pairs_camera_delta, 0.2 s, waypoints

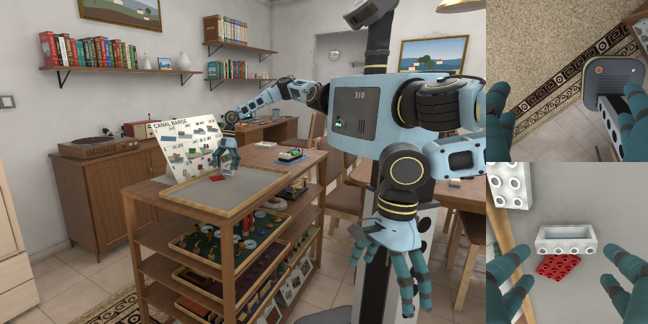R -81 18 1266, -11 99 5, 87 12 -47, 74, tips 19 -45 131, 19 45 131, -19 45 131, -19 -45 131. L 264 217 505, 2 96 27, -29 -26 92, 112, tips 19 66 131, 19 -66 131, -19 -66 131, -19 66 131. Base. Camera 421, -2 -96 -27

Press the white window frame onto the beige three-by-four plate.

R: position x=+0 y=+15 z=+5 rotation rx=-0.3 ry=-0.1 rz=-0.3 grip=+1 thumb thumb_x=+0 thumb_y=+0 thumb_z=+0 index index_x=+0 index_y=+0 index_z=+0 middle middle_x=+0 middle_y=+0 middle_z=+0 ring ring_x=+0 ring_y=+0 ring_z=+0 | L: position x=-1 y=+0 z=+0 rotation rx=+0.1 ry=+0.0 rz=-0.1 | base forward=+0 left=+0 turn_left=-0.1
